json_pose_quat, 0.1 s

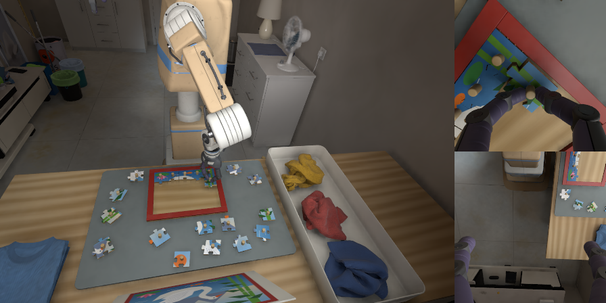R 279 54 616, 0 0 -100, 0 100 0, 126, tips 0 -74 146, 0 74 147. L -66 340 53, 0 0 -100, -71 71 0, 8, tips 0 13 146, 0 -11 147. Base. Camera 59 970 805, -21 -71 -68, -98 19 10
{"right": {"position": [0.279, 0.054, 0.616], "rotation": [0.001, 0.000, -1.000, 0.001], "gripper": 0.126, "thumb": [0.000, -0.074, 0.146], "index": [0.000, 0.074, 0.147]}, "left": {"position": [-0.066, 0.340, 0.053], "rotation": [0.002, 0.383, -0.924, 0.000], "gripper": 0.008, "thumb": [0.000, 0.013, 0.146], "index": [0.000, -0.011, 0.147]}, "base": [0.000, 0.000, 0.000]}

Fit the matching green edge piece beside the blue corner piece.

{"right": {"rotation": [0.000, 0.000, -1.000, 0.001]}, "left": {"position": [-0.066, 0.339, 0.053], "rotation": [0.000, 0.385, -0.923, 0.000], "gripper": 0.000, "thumb": [0.000, 0.008, 0.144], "index": [0.000, -0.005, 0.144]}}
